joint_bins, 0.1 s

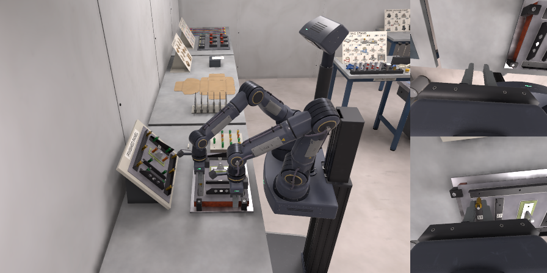R joints -49 64 -19 69 2 61 30, 477 131 982, 0 0 -100, 13 -99 0, 15. L joints -14 -5 -32 121 -26 60 1, 299 357 1073, 0 0 -100, 13 -99 0, 22. Torso joints 590. Base. Camera 255 1279 1966, 14 -83 -54, -99 -15 -3

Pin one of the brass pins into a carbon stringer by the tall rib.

128 129 128 128 128 127 128 1 128 128 128 128 128 128 128 52 128 128 128 128
